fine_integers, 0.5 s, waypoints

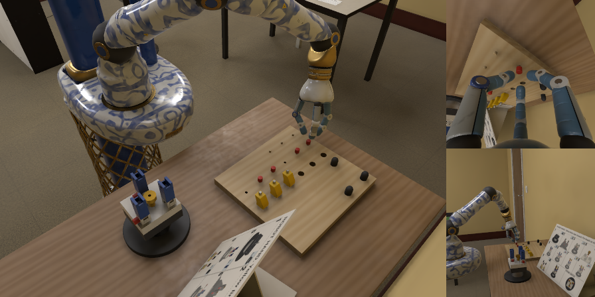R 505 313 68, 26 -29 -92, 95 23 19, 25, tips 0 -20 146, 18 10 147, -18 10 147. Base. Camera 873 -322 704, -54 45 -71, 66 75 -2
50479,31324,6792,17383,21315,-874,2481,0,-2010,14648,1807,1038,14679,-1752,1020,14670,0,0,0

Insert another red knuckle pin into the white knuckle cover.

50832,30552,4201,17398,21309,-870,2477,0,-1863,14648,1668,945,14684,-1600,923,14673,7,-10,-1
